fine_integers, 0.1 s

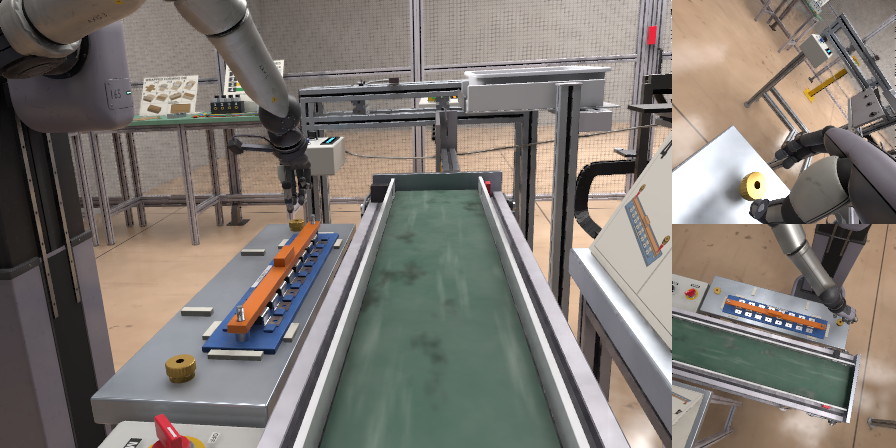R 402 72 894, 0 0 -100, 1 100 0, 45, tips 13 10 105, 20 68 106, 5 68 105, -8 34 55. Base. Camera 656 -964 1138, -16 95 -26, 99 15 -5
40222,7249,89386,96,31398,51,4521,1300,1040,10460,1981,6820,10567,548,6820,10541,-840,3405,5539,0,0,0

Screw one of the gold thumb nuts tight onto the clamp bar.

40277,7205,89257,126,31394,54,4449,1303,1194,10461,1978,6828,10565,543,6814,10536,-842,3405,5549,13,0,1
